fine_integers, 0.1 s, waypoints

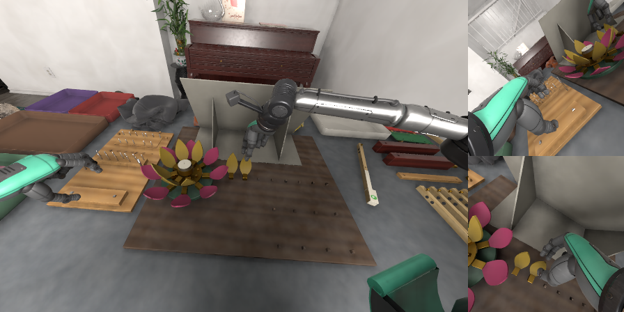R 501 -194 85, -19 25 -95, 91 -32 -27, 25, tips 15 27 124, 24 66 126, 6 67 125, -10 40 66, -21 39 60. L 491 239 96, 33 -26 -91, -71 57 -42, 58, tips 15 -10 124, 24 -84 125, 6 -83 126, -10 -41 66, -21 -39 60. Base. Camera 171 -27 432, 67 -25 -70, -29 -95 6
50099,-19360,8544,-23222,-16032,187,2452,1474,2692,12421,2419,6614,12560,647,6675,12515,-986,4037,6598,-2130,3873,5968,49073,23936,9611,-12533,26103,-5754,5848,1549,-1007,12424,2355,-8373,12549,611,-8336,12554,-998,-4056,6602,-2114,-3903,5985,0,0,0

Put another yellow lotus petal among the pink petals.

49144,-19066,5744,-22398,-15258,1255,2405,1488,2716,12495,2417,6620,12558,644,6655,12588,-986,4037,6538,-2096,3921,5931,49071,23937,9603,-12488,26123,-5775,5883,1676,-974,12421,2352,-8460,12547,609,-8360,12552,-1004,-4089,6593,-2159,-3964,5919,-30,25,0
